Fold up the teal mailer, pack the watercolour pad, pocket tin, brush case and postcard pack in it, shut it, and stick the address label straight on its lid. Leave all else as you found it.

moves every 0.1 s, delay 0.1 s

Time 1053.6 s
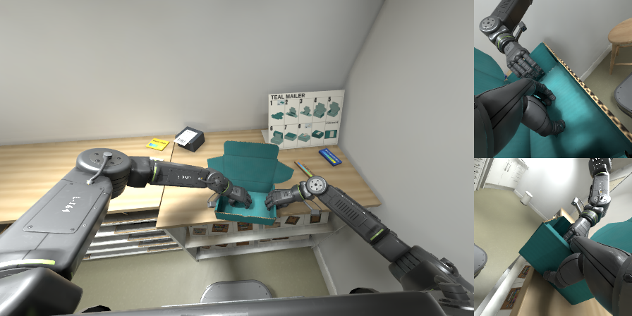C548 R540655321478597500403478499011t513529604i517554605m503552604r489551602l476552592e606605260 L505658325501600500400501506040t512483604i517429605m503432605r489432602l477430592e428571303 E497548

R497501500500501491500
R497501500500501493500m500499500
R498500500i501499499
Rt500499500i501502500m500502501l501501500
Rt500504499i501500500l501500500
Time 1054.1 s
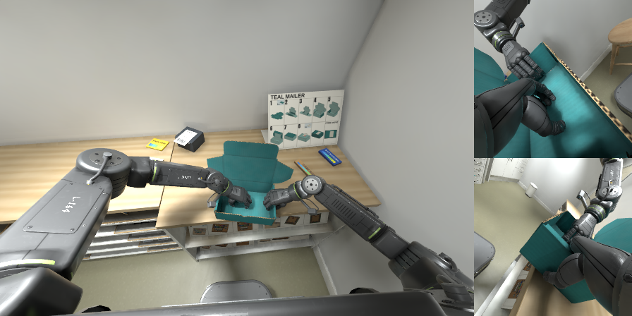C548 R540655321486599500401486500011t513529604i517553604m503552604r489551602l476552592e606604262 L505658325501600500400501506040t512484604i517430605m503432605r489432602l477430592e428571303 E497548

Rt500508498i500497500m500500501
Rt501511497i500495500m500498500
R499500500t502518493i499491498m500496498
R501500500t503527486i499486495m500493497
hold
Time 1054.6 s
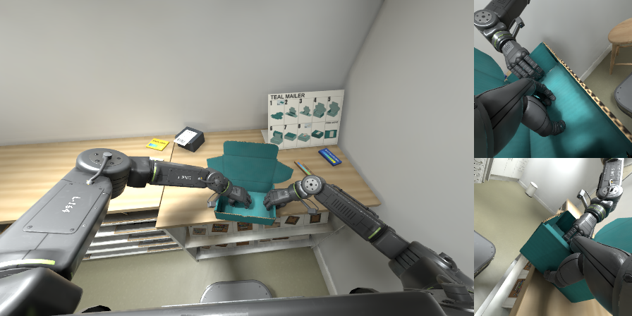C548 R540656321486599500401486500004t513534602i517551604m503550604r489551602l477552592e606604262 L505657325501600500400501506040t512484604i517430605m503433605r489432602l477430592e427571303 E497548

R500500500t503526487i499486495m500493498r500498500l500498500
Rt503523488i500486495
Rt503524488i500485494m501493498r500497500
Rm501493497r501496499l500499500
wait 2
R499501499
R499502499500500499500
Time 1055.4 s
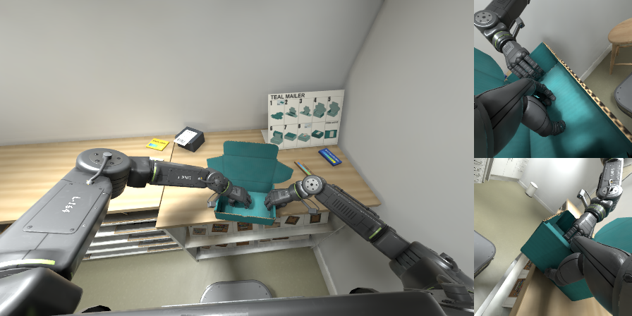C548 R540656321486599500401486500003t514535603i518551605m504550604r490549602l477550592e606604262 L505658325501600500400501506040t512484604i518430605m503433605r489432602l477430592e427571303 E497548

R499503500500500498500
R499504500
hold
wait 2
R499505500t501518491i499488495m500495498
R499506499500500501500t500514494i499491497m500497499r500498499
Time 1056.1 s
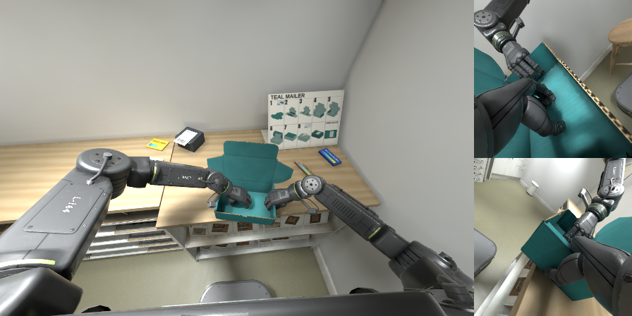C548 R541656322487599500401487500003t514535603i518551605m504550604r490549602l477550592e606604262 L505658325501600500400501506040t512484604i517430605m503432605r489432602l477430592e428571303 E497548

Rt499511495i499492497
R499507499500500502500t499510497i499493498m500498500r500499500
R499508499t499509497
R499508500499500501500i500492498
R499507500499500501500r500498499
